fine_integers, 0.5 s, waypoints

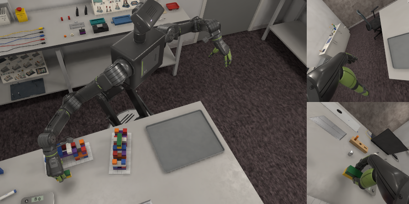R 95 -705 155, 0 0 -100, 84 -54 1, 19, tips 15 30 124, 24 64 125, 7 64 125, -10 42 57, -22 41 51. L 367 343 367, 0 0 -100, -100 0 0, 96, tips 15 12 123, 21 -106 124, 4 -106 125, -13 -107 122, -28 -104 102. Base. Camera 700 -839 1469, -33 49 -81, 79 61 6
9471,-70538,15547,27501,15063,16,1901,1519,3025,12405,2361,6409,12547,723,6443,12489,-973,4168,5655,-2182,4145,5140,36650,34323,36725,22212,-22211,-2,9600,1503,1198,12309,2110,-10565,12424,401,-10618,12530,-1256,-10691,12154,-2815,-10436,10223,0,0,0

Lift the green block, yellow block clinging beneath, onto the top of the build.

2528,-64499,19780,27542,15128,61,462,1910,5922,11207,2135,4848,12030,595,4964,11870,-976,4234,5583,-2117,4061,5210,36664,34317,36722,22203,-22205,3,9600,1502,1197,12309,2111,-10565,12424,401,-10618,12530,-1256,-10691,12154,-2816,-10436,10223,-24,84,5
